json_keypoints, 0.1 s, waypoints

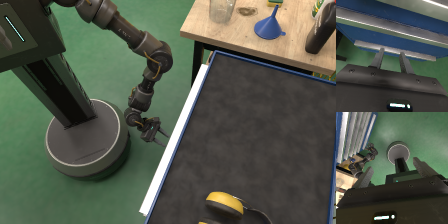R 381 60 1333, 0 0 -100, 0 -100 0, 110. L 404 420 569, 51 51 -69, 70 -71 0, 42. Camera 849 291 1694, -45 16 -88, 39 92 -4
{"right": {"points": [381.1, 59.9, 1453.1, 381.0, 124.8, 1333.1, 381.2, -5.2, 1333.1]}, "left": {"points": [341.9, 359.0, 651.6, 425.5, 398.1, 568.9, 381.8, 442.3, 569.0]}}

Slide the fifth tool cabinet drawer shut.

{"right": {"points": [381.6, 60.1, 1453.0, 381.6, 125.1, 1333.0, 381.7, -4.9, 1333.0]}, "left": {"points": [317.8, 335.3, 668.1, 415.3, 354.8, 581.5, 338.4, 432.5, 581.4]}}
